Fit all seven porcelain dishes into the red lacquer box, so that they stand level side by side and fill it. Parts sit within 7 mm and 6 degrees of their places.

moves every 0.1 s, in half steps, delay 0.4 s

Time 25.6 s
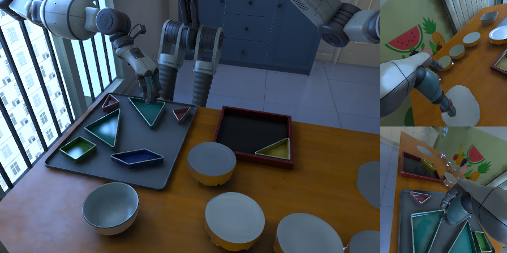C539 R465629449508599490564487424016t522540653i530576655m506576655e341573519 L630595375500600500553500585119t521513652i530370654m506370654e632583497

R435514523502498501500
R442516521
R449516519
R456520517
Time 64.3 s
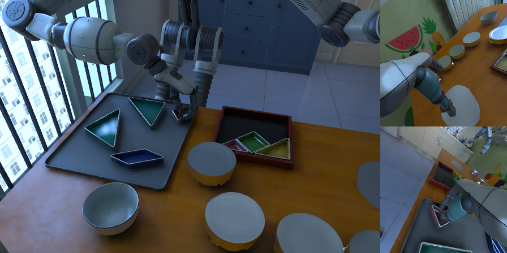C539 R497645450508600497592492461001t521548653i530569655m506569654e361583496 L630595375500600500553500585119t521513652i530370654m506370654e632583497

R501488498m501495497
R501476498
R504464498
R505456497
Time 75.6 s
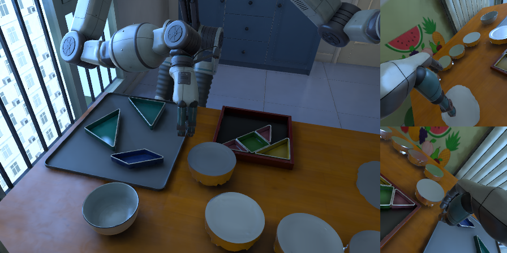C539 R499629407500599487493487401014t521540653i530575655m506575655e402610495 L630595375500600500553500585119t521513652i530370654m506370654e632583497

R458510488499526502500e502504504
R457512489499524502500
R461512490500520503500
R465512491502516501500
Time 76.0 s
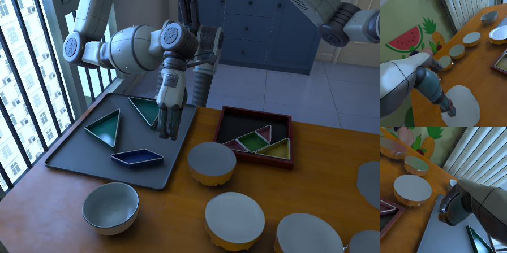C539 R488631405497599487472487405014t521540653i530575655m506575655e403612497 L630595375500600500553500585119t521513652i530370654m506370654e632583497

R471512491500510500500
R474516491
R480520493
R484518494
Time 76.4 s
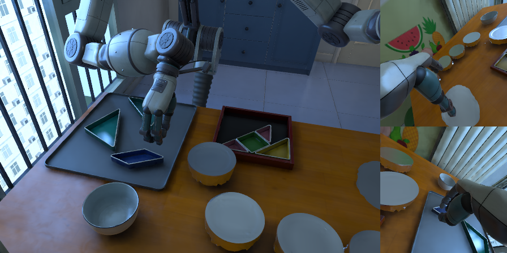C539 R479633402494599488457486411014t521540653i530575655m506575655e403613499 L630595375500600500553500585119t521513652i530370654m506370654e632583497

R490516497
R494514500
R499510502
R499504502
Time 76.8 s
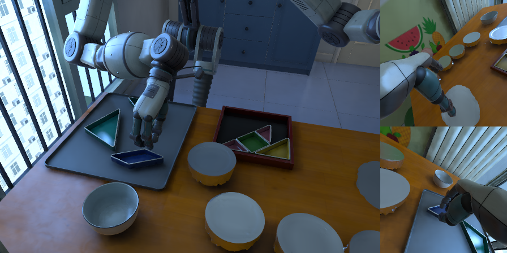C539 R474636400494599488453487413014t521540653i530575655m506575655e401613500 L630595375500600500553500585119t521513652i530370654m506370654e632583497

hold
hold
hold
R501504498e497496495
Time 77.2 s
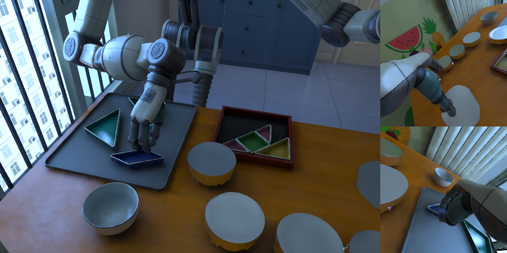C539 R472639400494599488453486413014t521540653i530575655m506575655e401614502 L630595375500600500553500585119t521513652i530370654m506370654e632583497

R504508498
R504510498
R503510500
R501510498
R500512500
R500512500
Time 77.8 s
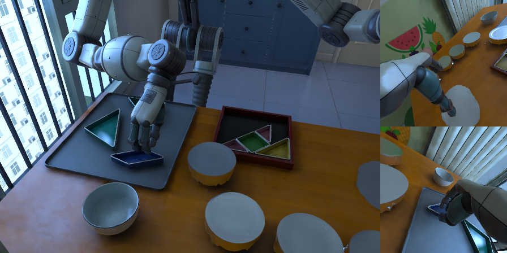C539 R472640400494599488453486413014t521540653i530575655m506575655e400613501 L630595375500600500553500585119t521513652i530370654m506370654e632583497

R500512500
R500512500
R500514500
R500510500
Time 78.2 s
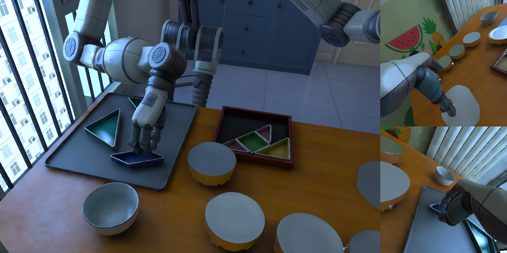C539 R473642400494599488453486413014t521540653i530575655m506575655e401614502 L630595375500600500553500585119t521513652i530370654m506370654e632583497

hold
hold
R500500500t500502500i500498500m500497500
Rt500505500i500495500m500494500
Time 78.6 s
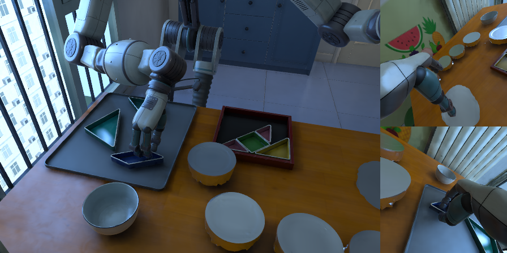C539 R473645400494599488453486413014t521540653i530575655m506575655e401615503 L630595375500600500553500585119t521513652i530370654m506370654e632583497

Rt500505500i500495500
Rt500505500i500494500m500494500
Rt500505500i500494500m500494500
Rt500505500i500495500
Rt500504498i499497498m500498498
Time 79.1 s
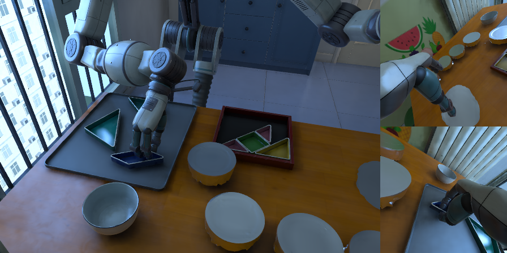C539 R473645400494599488453486413010t522542653i530573655m506572655e401615503 L630595375500600500553500585119t521513652i530370654m506370654e632583497

Rt501512495i499493496m500496497
Rt502520492i499488494m500494496
Rt502520492m501493496
Rt502519493i500488495
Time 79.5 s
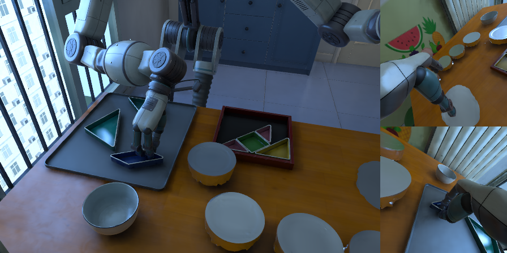C539 R473645400494599488453486413000t522546654i530567655m506567656e401615503 L630595375500600500553500585119t521513652i530370654m506370654e632583497

hold
Rt502516495i499489496m500495498
R500496500t501513496i499492497
R500486500
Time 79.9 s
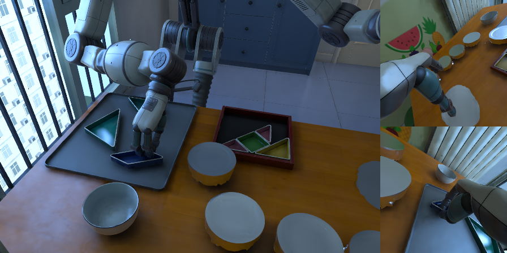C539 R473646400494599488453486413000t521548652i530566654m506566654e401615503 L630595375500600500553500585119t521513652i530370654m506370654e632583497

R501476498i500491497
R501468498e499492486
R503462500
R505456504499498502500t502515495i499490496
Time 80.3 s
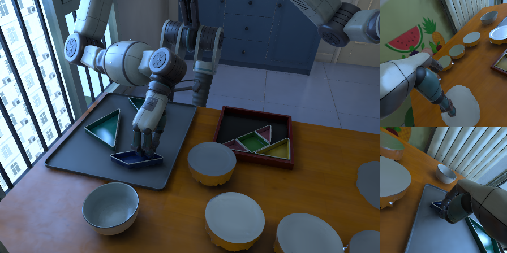C539 R473645400494599488453486413000t522548653i530567654m506567654e401615503 L630595375500600500553500585119t521513652i530370654m506370654e632583497

R511454509499494502500t502517494i499488495m500494497
R522452514500488500500t502519493i499487495m500493497e496490483
R533456520500484500500
R546462529500482500500
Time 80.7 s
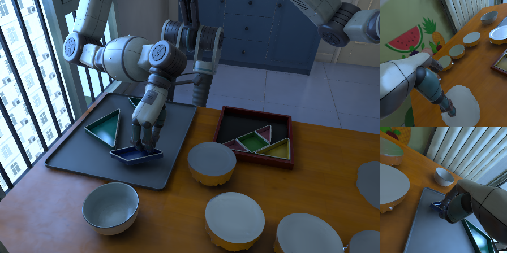C539 R473639400494599488453486413000t522548653i530567655m506567655e401613501 L630595375500600500553500585119t521513652i530370654m506370654e632583497

R556468533500480500500
R562472535500478500500e512498486
R565476538500476500500
R571484540500476500500
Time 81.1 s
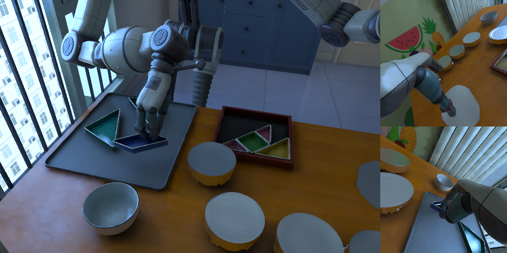C539 R477629402494599487460486410000t521548653i529566655m506566655e400612498 L630595375500600500553500585119t521513652i530370654m506370654e632583497

R577490540500476500500
R580494542500474500500e526502488
R581496541500474500500
R579500537500474500500
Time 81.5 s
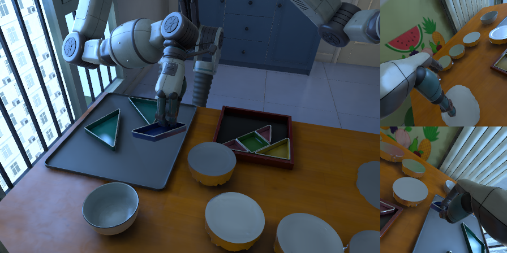C539 R490623410496599485474485405000t521548653i529566655m505566655e403612496 L630595375500600500553500585119t521513652i530370654m506370654e632583497

R581502535501474498500e530500486
R583502535501474498500
R586500532500474500500
R586502532498474499500e537498484
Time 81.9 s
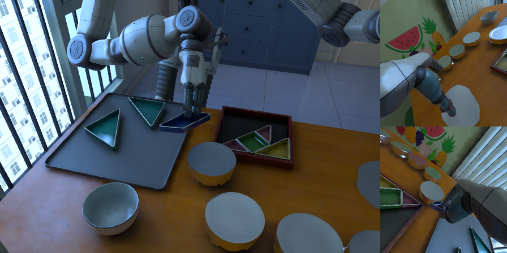C539 R507622418498599485492485401000t521548653i529566655m505566655e409613494 L630595375500600500553500585119t521513652i530370654m506370654e632583497

R583502529500474497500
R582506528501474498500
R582506528500474500500e538494483
R581506525498476499500
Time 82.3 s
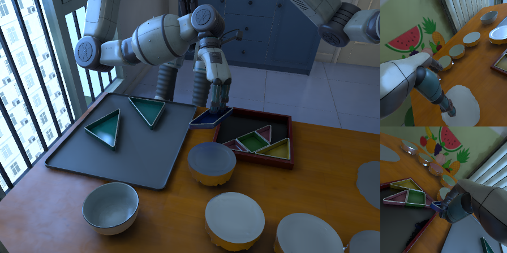C539 R525622426501599485511485402000t521548653i529566655m505566655e417613491 L630595375500600500553500585119t521513652i530370654m506370654e632583497

R580504521500476497500
R577508521500478497500e537494484
R571510519498478499500
R564514515500480500500
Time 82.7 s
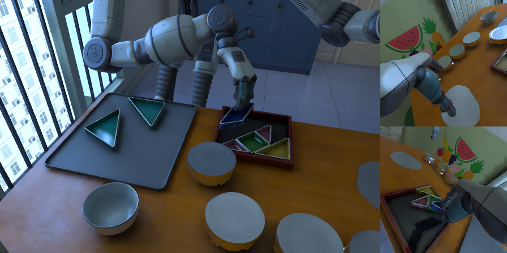C539 R542623432504599485529485406000t521548653i529566655m505566655e425612487 L630595375500600500553500585119t521513652i530370654m506370654e632583497

R559516511501482498500
R553522509500488497500
R547524506500492497500e528498498
R537526506
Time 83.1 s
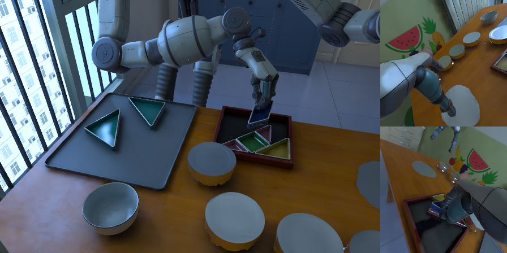C539 R559625436506599485544484412000t521548653i529566655m505566655e434610484 L630595375500600500553500585119t521513652i530370654m506370654e632583497

R524526502e522516524
R511526502e516526540
R503522500e508522536
R500512500
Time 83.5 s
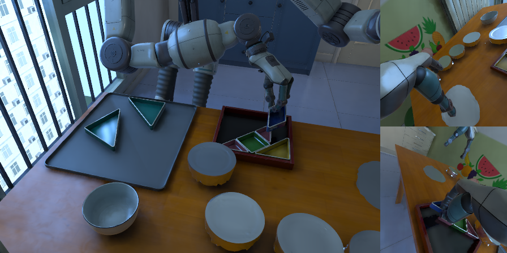C539 R570630438508599486553484416000t521548653i529566655m505566655e441610483 L630595375500600500553500585119t521513652i530370654m506370654e632583497

hold
hold
R498500499
R500504497496500499500
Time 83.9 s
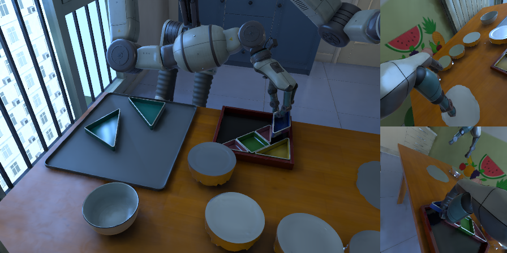C539 R574635439508599487553484417000t521548653i529566655m505566655e445613488 L630595375500600500553500585119t521513652i530370654m506370654e632583497

R501506498494500498500
R501508498494498498500
R500508497491498498500
R501508496491500498500
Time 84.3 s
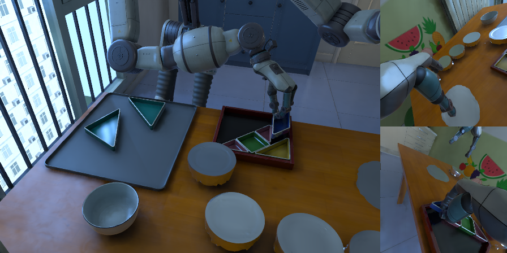C539 R574635439509599486553484417000t521548653i529566655m505566655e444614489 L630595375500600500553500585119t521513652i530370654m506370654e632583497

R501508498494500498500t501518493i500487494m501493496
hold
hold
hold
